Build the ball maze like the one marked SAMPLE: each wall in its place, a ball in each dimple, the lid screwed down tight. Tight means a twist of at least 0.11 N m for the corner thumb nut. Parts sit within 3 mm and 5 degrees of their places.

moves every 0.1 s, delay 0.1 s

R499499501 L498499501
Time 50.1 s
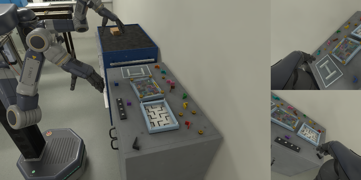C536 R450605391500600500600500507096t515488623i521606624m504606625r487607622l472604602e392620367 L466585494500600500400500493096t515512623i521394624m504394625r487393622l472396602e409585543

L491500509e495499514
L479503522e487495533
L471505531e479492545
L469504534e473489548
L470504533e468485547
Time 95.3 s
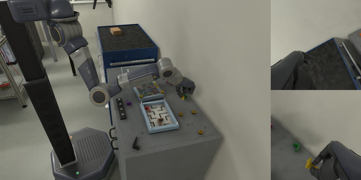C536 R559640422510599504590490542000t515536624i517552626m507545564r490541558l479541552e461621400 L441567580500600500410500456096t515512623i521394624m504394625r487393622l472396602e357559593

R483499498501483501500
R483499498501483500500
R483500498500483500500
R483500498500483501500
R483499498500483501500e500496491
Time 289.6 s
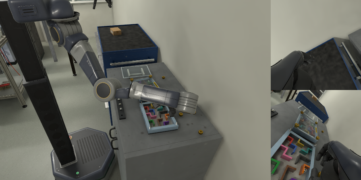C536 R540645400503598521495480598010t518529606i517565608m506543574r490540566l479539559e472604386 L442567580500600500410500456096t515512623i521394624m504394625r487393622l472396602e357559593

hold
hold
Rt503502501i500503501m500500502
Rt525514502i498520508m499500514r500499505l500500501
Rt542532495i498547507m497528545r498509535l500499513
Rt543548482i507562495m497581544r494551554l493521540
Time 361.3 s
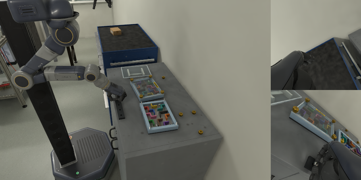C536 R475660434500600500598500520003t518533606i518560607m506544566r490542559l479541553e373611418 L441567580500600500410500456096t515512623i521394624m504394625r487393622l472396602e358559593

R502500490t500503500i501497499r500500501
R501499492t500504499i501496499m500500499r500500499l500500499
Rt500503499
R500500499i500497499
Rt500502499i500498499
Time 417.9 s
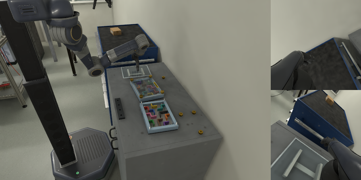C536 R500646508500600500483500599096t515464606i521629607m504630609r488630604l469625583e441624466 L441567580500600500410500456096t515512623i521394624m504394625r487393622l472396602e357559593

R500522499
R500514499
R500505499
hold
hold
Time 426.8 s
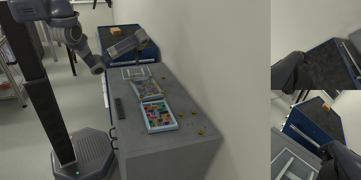C536 R500634517503600509478492597072t515487623i515606624m506544574r490540566l479539560e446621469 L441567580500600500410500456096t515512623i521394624m504394625r487393622l472396602e357559593

R502474525508493498500e519492501
R502472525508493498500e521491500
R501471524507492498500e523491499
R500472523507492498500e526490497
R499474520506492499500e527489495
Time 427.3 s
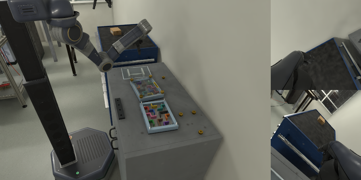C536 R502619532504597522464481591072t515487623i515606624m506544574r490540566l479539560e458616468 L441567580500600500410500456096t515512623i521394624m504394625r487393622l472396602e357559593

R500476517504493500500e528487493
R500480513502493500500e530486490
R501484509501494501500e530486487
R503490504499495502500e530485485
R506494499497497503500e529483483
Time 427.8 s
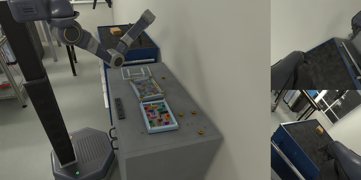C536 R502609540501596527453477585072t515487623i515606624m506544574r490540566l479539560e471610464 L441567580500600500410500456096t515512623i521394624m504394625r487393622l472396602e357559593

R509499495496498504500e528482481
R512503491495500504500e527482479
R515507486493502505500e525482477
R517510482492504506500e523482476
R520512479492506506500e521482476
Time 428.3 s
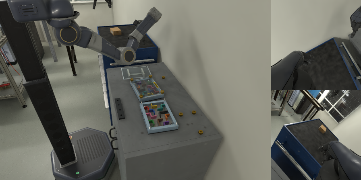C536 R507610537494598517453482586072t515487623i515606624m506544574r490540566l479539560e486600453 L441567580500600500410500456096t515512623i521394624m504394625r487393622l472396602e357559593

R522513476492507506500e518482476
R523512474492508506500e515482477
R522512473493508505500e513483478
R521512473493509505500e510485480
R520510474494509504500e508486482
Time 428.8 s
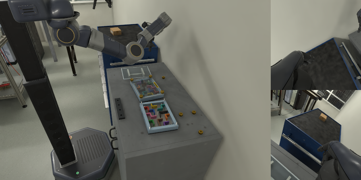C536 R520618522483599502468492594072t515487623i515606624m506544574r490540566l479539560e496589437 L441567580500600500410500456096t515512623i521394624m504394625r487393622l472396602e357559593

R518508476495508503500e507488484
R516507479496507503500e505490487
R513506482497506503500e504491491
R509504486497504502500e502493494
R504502491498503501500e501496497
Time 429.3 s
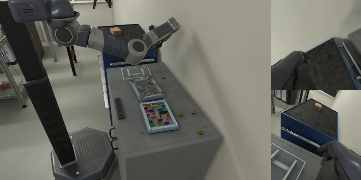C536 R529622512477597497481498598072t515487623i515606624m506544574r490540566l479539560e499585431 L441567580500600500410500456096t515512623i521394624m504394625r487393622l472396602e357559593

R501500496
hold
hold
R499499499
hold
hold
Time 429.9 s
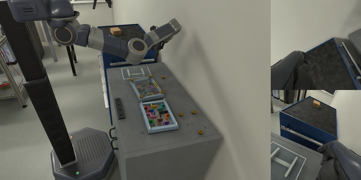C536 R530622510476597496484500599072t515487623i515606624m506544574r490540566l479539560e499584430 L441567580500600500410500456096t515512623i521394624m504394625r487393622l472396602e357559593

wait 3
R499499499
Li499500500m500510500r500504501
Li497500500m500534493r500524499l501512505
Li495500500m501555471r501557481l505543504
Li495500500m502548457r502559455l507562480
Lm502526462r502537451l505549456
Ll503521459
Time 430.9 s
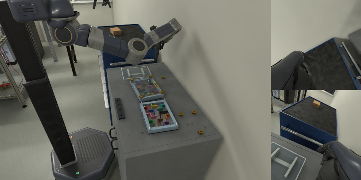C536 R530622510476597496484500599072t515487623i515606624m506544574r490540566l479539560e499584430 L441567580500600500410500456073t515512623i516395624m505453590r489457590l478453595e357559593

Lm500502493
Lm500500495r501500498l500499492
Lr501500498
Ll500499497
Lr500499496
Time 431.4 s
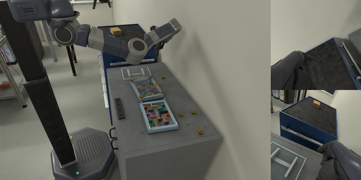C536 R530622510476597496484500599072t515487623i515606624m506544574r490540566l479539560e499584430 L441567580500600500410500456072t515512623i515395624m506456575r490461569l478461561e357559593

hold
Lr500500498
hold
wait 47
L500500497
L504506489501499499500
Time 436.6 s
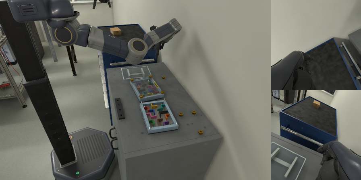C536 R530622510476597496484500599072t515487623i515606624m506544574r490540566l479539560e499584430 L441567580500600500410500456072t515512623i515395624m506456574r490460566l479461560e357559593

Rt500503501i500498501 L508513479502498498500t500499500i500501500
R499499498 L512518471502497497500
Rt500504501i500496501 L515521466502497496500t500498501i500502501
Rt500507502l500501499 L517523463503496496500e526490506
Rt500513502i500492502m500500498r500500498l501501498 L518524461503496496500t500498501i500502501
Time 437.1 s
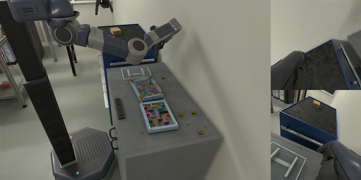C536 R530622510476597496484500599068t515490624i516603625m506544574r490540566l479539560e499584430 L447575569504600503412505452070t515511623i515396624m506456574r490460566l479461560e363559595

Rt500503500i500497500m500499500r500499500l500500499 L518525461503496495500
Rt500501499i500496500m500500501r500500501 L518526461503496495500t500497501i500502501
Rt499500500i500496500m500500501r500500501 L517526462503496496500t500494501i500504501m500500499l500500499
Rt499502500i499497500 L517525462502496496500t500497500i500503500m500500499
Rt500506501i500494501r500500499 L518525462502496495500t500494501i500506501r500499499e570482481
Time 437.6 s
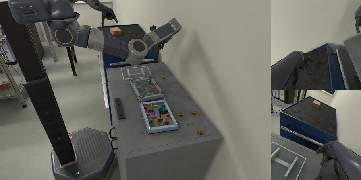C536 R530622510476597496484500599056t515498625i516595626m506544574r490540566l478539559e499585430 L458591546512599510417515446062t515505625i515400626m506456574r490460566l478461559e397550595

Rt500501500i499498500r500500499 L519525463503496495500t500500499i500501500m500500501r500499500e571479472
Ri500499500 L518524462503495495500l500500501e570483462
Rt500505500i500494500m500500498r500500499l501501499 L518525460503495496500t500502500e567490454
Rt500502499i500497499m501500500r500500501l501500501 L518524460503496496500t500496501i500505501m500500499r500500499l501500500e560489446
Ri500497499m500500501r500500501 L518524460503496496500t500498500i500502500m500500499r500501500e551489442
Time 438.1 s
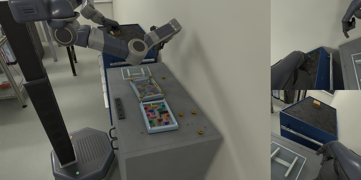C536 R530622509476597496484500599051t515501625i515591626m506544574r490540565l478539559e499584430 L468603528518597516423524441060t515504624i515402626m506456575r490459566l478461560e428543578

Rt500502500i500499500m500500501l500500501 L516524463502496496500t500493501i500505501e541494442
Rt500503500i500496500 L514522466502497496500t500500499i500499499e531502449
Rt500510500i500489500m500500498r500500498l500500498 L511519472502498497500t500496500i500504500e522511461
Rt500504500i500498500m500499500r500500499l501500500 L509515479501498498500t500487501i500513501m500500497r500500498l500500498e515515473
Rt500504500i500497500m500500501l501500500 L504508490t500497500i500502500m500500501r500499500l499500500
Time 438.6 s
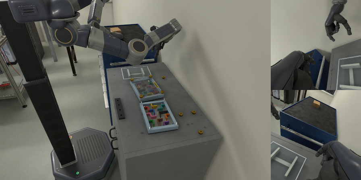C536 R530622509476597496484500599041t515507625i515583625m506544574r490540566l479539559e499584430 L478616509524594523429533437053t516499625i515407626m506456574r490460566l479461559e449542549

Rt500499500i500504500m500500501r500500501l500500501 L500503498500500499500t500505499i500495499l500500501
Lm500500502
L498499500
hold
Li500499500
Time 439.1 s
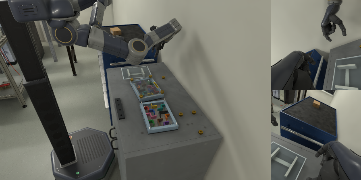C536 R530622509476597496484500599039t515509624i515584625m506543574r490540566l479539560e499584430 L479618507525594523431534437053t516500624i515407626m506456574r490459566l479461560e451545545

L500499500
R498499501
hold
hold
hold
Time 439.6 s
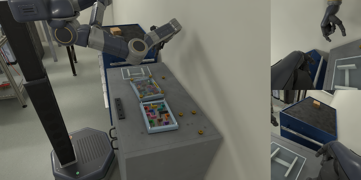C536 R530622509476597496484500599039t515509624i515584625m506543574r490540566l479539560e499584430 L480618507525594523430534437054t515501624i515406625m506456574r490459566l479461560e451545545

R498500500
R498504500e501504502 L499504500e499504501
R499511500e501511502 L499512500e499511501
R499518500e500519502 L499519501e499519501
R499524501e499523503 L499524501e500524501
R498528501e499524503 L498527500e501527500
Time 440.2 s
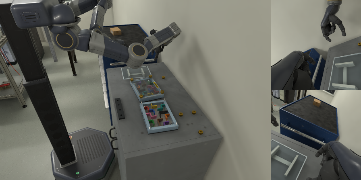C536 R530629509476597496484500599039t515509624i515584625m506543574r490540566l479539560e499589430 L480625507525594523430534437054t515501624i515406625m506456574r490459566l479461560e451549545

R498524500e499522502 L498524500e501525500
R498519499e500519501 L498519500e500520501
R498517499e500518501 L499518500e499518501
R499517500e500518502 L499518500e499519501
R499515501e501517502 L499515500e499517502
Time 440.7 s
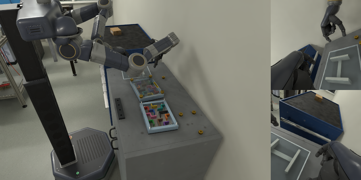C536 R530641509476597496484500599039t515509624i515584625m506543574r490540566l479539560e499601430 L480637507525594523430534437054t515501624i515406625m506456574r490459566l479461560e451562545

R498509501e501513502 L498509501e498511502
R498502500
hold
hold
hold
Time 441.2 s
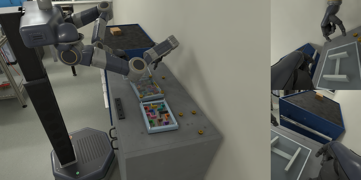C536 R530644509476597496484500599039t515509624i515584625m506543574r490540566l479539560e499606430 L479641507525594523430534437054t515501624i515406625m506456574r490459566l479461560e451567546

hold
R497504500 L502504501t500503500i500497500
R495509499500499499500 L503509502t500504500i500496500
R495512499 L503511502t500505500i500495500
R495512499500499500500 L503512502
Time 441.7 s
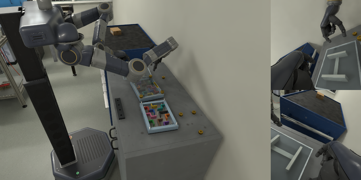C536 R529647509477597496483500599039t515509624i515584625m506543574r490540566l479539560e499608429 L481643507525594523430534437060t515504624i515402625m506456574r490459566l479461560e451568546

R495513499 L503513502
R496512500 L503513502
R496511500500499500500 L502511502
R497509500 L501509501e501503498
R498506500 L501506500
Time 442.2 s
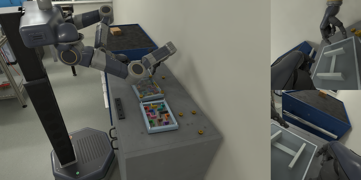C536 R527654509476597495481500598039t515509624i515584625m506543574r490540566l479539560e497612429 L483650508525594523430534437063t515506624i515400625m506456574r490459566l479461560e452573546

R498504500 L500504500
hold
hold
hold
R498500500 L500499500
R497500500 L501499500
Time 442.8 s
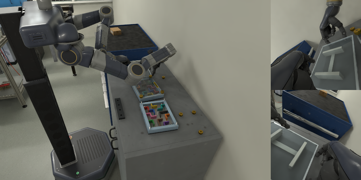C536 R527656509476597496481500598039t515509624i515584625m506543574r490540566l479539560e497613429 L483652508525594523430534437063t515506624i515400625m506456574r490459566l479461560e452573545

R496499500 L501500500
R496499499 L501500500
R496499499 L501500501
R496499500
R496499500 L500499501
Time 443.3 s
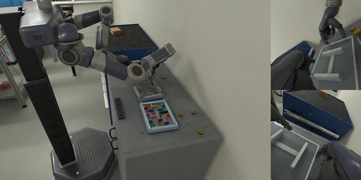C536 R526656509476597496481500598039t515509624i515584625m506543574r490540566l479539560e496614428 L485652508525594523430534437064t515507624i515400625m506456574r490459566l479461560e452573545

L501499501
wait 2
Lt501497501
Rt501500500
Lt501496502
L499499500t502495502
R497498500
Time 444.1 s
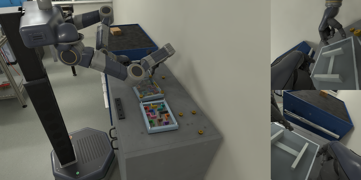C536 R526656509476597496481500598039t515509624i515584625m506543574r490540566l479539560e496614428 L485652508525594523430534437066t514509624i515400625m506456574r490459566l479461560e452573545

Ri501500501 L500498500t502494502
R497497500 L500497500t503494502
R498496500t502500500 L500496501t503493502
R498495500t502501500i502501500 L500495501
R497494500t501507500i501495500m500500499r500500499l500500499 L500494501t504493501
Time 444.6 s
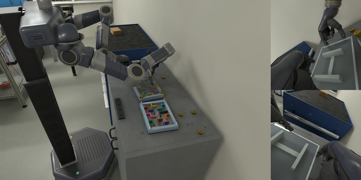C536 R526655509476597496482500598039t514510624i514585626m506543574r490540566l479539560e496613428 L485651508525594523430534437065t514508624i515400625m506456574r490459566l479461560e452572545

R497494500t501514499i501487499m500500497r500500497l501500497 L500494501t504493501
R497496500t502517498i502483498 Lt504492501
Rt502509499i502488499m500500497r500500497l501501497
Rt501499500i501498500m500500497r500500497l501500497
Rt499490501i500507501m500500502r500500502l500500502 Lt504491502
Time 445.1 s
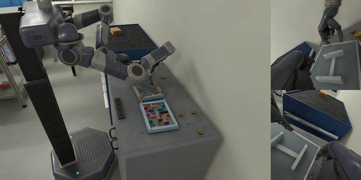C536 R525653509476597496482500598018t516525623i515572625m506543571r490540563l479539557e497613427 L485649508525594523430534437066t515509623i515400625m506456574r490459566l479461560e452572546

R497499500t499485501i500514500m500500502r500501504l500499503 Lt504490502
Ri501513500m500500504
Ri502509500r500500502l500500502 Lt503491502
Lt502492502
Ri503500500
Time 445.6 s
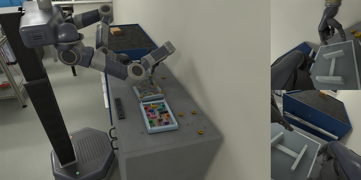C536 R525653509476597496482500598042t515510624i513590625m506543574r490540566l479539559e497613427 L485649508525594523430534437063t516506624i515400625m506456574r490459566l479461560e452572546

Ri503497500
R498500500i503495501 L499499501t502493502
R499500500i503494501 L498499501
R499500500i503494501 L497499500t501494502
R499500500i502494500
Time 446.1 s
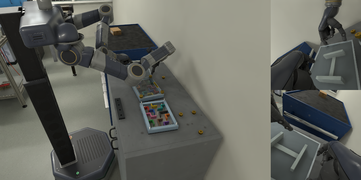C536 R526653509476597496482500598042t515509624i515589625m506543574r490540566l479539560e497613428 L485649508525594523430534437062t516506625i515400625m506456574r490459566l479461560e452572546

Ri502495500 L498499500
R499499501
R499500501 Lt502496501
R500501500 L498500500
R500501500 Lt501497500
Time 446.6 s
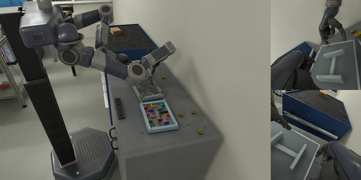C536 R526653509476597496482500598039t515509624i516583625m506543574r490540566l479539560e497612428 L484649508525594523430534437061t515504625i515400625m506456574r490459566l479461560e452572546

R500500500i500499500 L497501500t501498500
R500500501t500495500i499505501 Lt500499499
R500500501i499507500 L497500500t500501499
R500501500t500493500i499509500 L496501500t500502499
R501501500t500491500i499510499 L497502500t499504500
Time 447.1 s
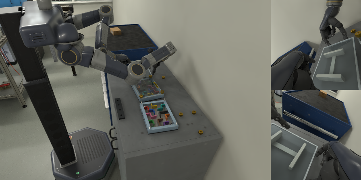C536 R527654509476597496481500598046t515505624i516588626m506543574r490540566l479539560e497612429 L483649508525594523430534437060t516503625i515400625m506456574r490459566l479461560e452573545

R500502501 L498502500
R499502501t501488499i500511499 L498503500t499502500e501499498
R499502500t500490499i500510499 L498503500
R499503499t500493499 L499503500
R498503500 L499503499
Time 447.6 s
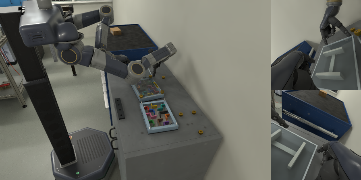C536 R528655509476597496481500598070t515489623i515604624m506543574r490540566l479539560e497612430 L483651508525594523430534437064t515507625i515400625m506456574r490459566l479461560e452573545

hold
hold
hold
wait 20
R497501500 L500499500500499500500
R496502500 L502499500
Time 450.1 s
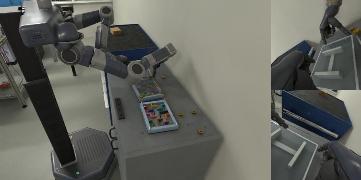C536 R528656509476597496481500598071t515488623i515606624m506543574r490540566l479539560e496613430 L483652508525594523431534436064t515507625i515400625m506456574r490459566l479461560e453573544

R496502500 L502499500
R496500500 L502499500
R495499500 L501499501
L501500501
R496499500 L501500501
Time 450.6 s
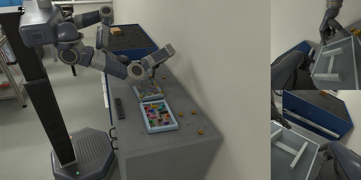C536 R526657509476597496481500598071t515488623i515606623m506543574r490540566l479539560e496614429 L485652508525594523431534436064t515507625i515400625m506456574r490459566l479461560e453573544

L501499501
R496499499 L501499501
Rt501500500 Lt501498500
hold
Ri502500500 Lt502496501
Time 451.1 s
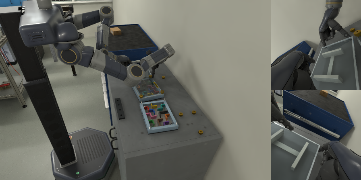C536 R525657509476597496481500598071t514488623i514606623m506543574r490540566l479539560e496614428 L485652508525594523431534436066t514509624i515400625m506456574r490459566l479461560e452573545

Rt502499500 Lt502495501
hold
Rt503499500 Lt503494502
hold
Rt503500500i502499500 Lt503494502
Ri502497501 Lt503493502
Ri502496501
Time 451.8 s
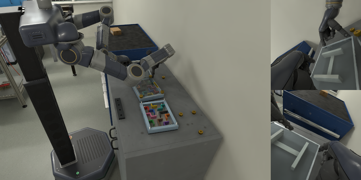C536 R526657509476597496482500598071t515488623i515605623m506543574r490540566l479539560e496614428 L485652508525594523431534436066t514509624i515400625m506456574r490459566l479461560e452573545

Ri502495502 Lt504493502
Ri502494502 Lt504492502
R497500500500500500500i502493502 L500499501500499499500
Ri502493502
Ri502493502
Ri503493502 Lt504491502
Rt502502500i503493502
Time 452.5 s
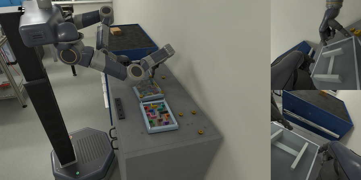C536 R526657509476597496482500598069t515487622i515598625m506543574r490540566l479539560e496614428 L485652508525594523431534436065t514508624i515400625m506456574r490459566l479461560e452573545

hold
Rt502502500i503494502
Lt504490502
Rt502502500 L501499501
Rt502503501i503496501
Rt502504501 Lt505490502
